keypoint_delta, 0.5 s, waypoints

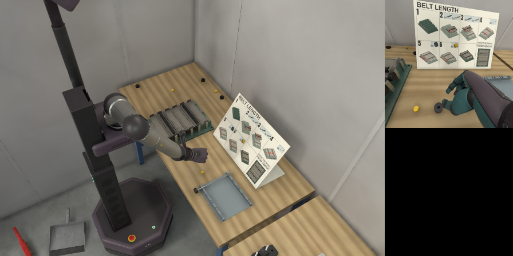R 42 1414 1049, -4 88 48, 100 0 9, 6, tips 15 32 124, 16 62 126, 6 44 74, -10 40 66, -21 39 59. Base. Camera 1488, 0 75 66, 100 -1 0

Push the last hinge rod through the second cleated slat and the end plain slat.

R464503396581499496565499468t500501500i500499500m500500499r500500500l500500500 B500501500
